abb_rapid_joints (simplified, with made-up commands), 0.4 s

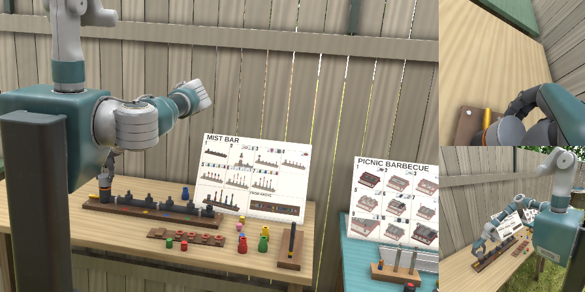R joints 93 9 -122 85 86 -22 14, 524 161 117, 1 1 -100, 37 93 1, 40, tips 14 18 124, 24 72 125, 7 74 125, -10 43 56, -22 42 51. Torso joints 817. Base. Camera -869 -567 745, 93 20 -30, 22 -97 5
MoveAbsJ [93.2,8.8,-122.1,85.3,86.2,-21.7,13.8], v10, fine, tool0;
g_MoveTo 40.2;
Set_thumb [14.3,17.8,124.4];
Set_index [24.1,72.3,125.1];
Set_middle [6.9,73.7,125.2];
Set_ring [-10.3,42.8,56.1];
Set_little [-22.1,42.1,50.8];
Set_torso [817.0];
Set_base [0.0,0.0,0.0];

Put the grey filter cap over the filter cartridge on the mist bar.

MoveAbsJ [90.9,9.3,-119.0,90.8,54.2,-33.3,57.6], v60, fine, tool0;
g_MoveTo 25.6;
Set_thumb [16.5,35.8,121.3];
Set_index [22.8,65.1,123.9];
Set_middle [6.4,65.1,122.8];
Set_ring [-10.5,43.1,56.0];
Set_little [-21.7,42.1,50.7];
Set_base [-0.1,-0.1,0.0];
